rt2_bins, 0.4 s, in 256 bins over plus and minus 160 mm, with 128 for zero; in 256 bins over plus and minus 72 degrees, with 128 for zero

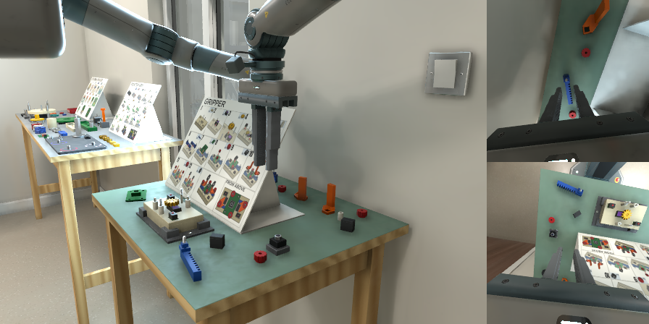R 462 -205 169, 0 0 -100, -2 100 0, 28. L 712 108 68, 0 -1 -100, -92 -39 0, 30. Base. Camera -1 -801 367, 55 80 -25, 83 -57 0

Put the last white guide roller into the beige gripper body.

0 199 108 129 128 128 129 199 128 128 128 128 128 128 195 128 128 128
